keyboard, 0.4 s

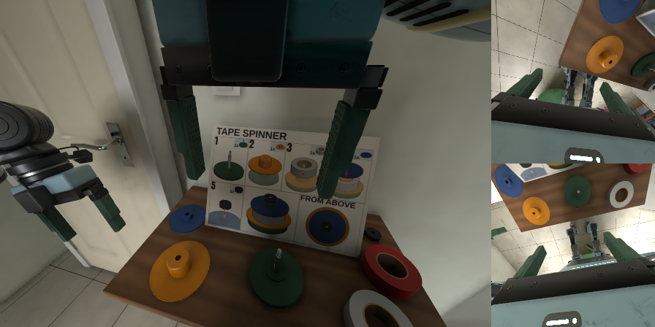R 9 82 126, 0 100 0, 97 0 -23, 110. L -304 273 216, 26 95 -15, 96 -27 -1, 110. Base. Head 13 30. Camera 414, 0 50 87, 100 0 0

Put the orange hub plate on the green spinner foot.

L> d75 f20 w7 i2 e5 j5
